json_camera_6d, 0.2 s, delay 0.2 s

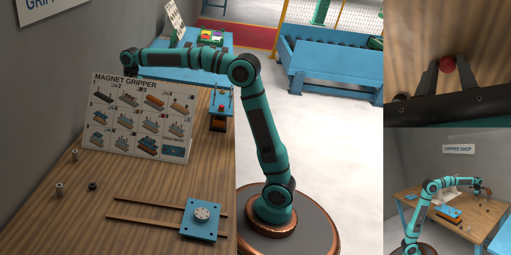R -312 -145 1584, -11 85 52, -97 2 -23, 31. Base. Camera 745, 11 -85 -52
{"arm": {"position": [-0.312, -0.145, 1.584], "rotation": [0.208, 0.530, -0.822, -0.972, 0.019, -0.235], "gripper": 0.031}, "base": [0.000, 0.000, 0.000]}

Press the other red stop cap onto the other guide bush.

{"arm": {"position": [-0.308, -0.153, 1.580], "rotation": [0.217, 0.528, -0.821, -0.970, 0.025, -0.241], "gripper": 0.000}, "base": [0.000, 0.000, 0.000]}
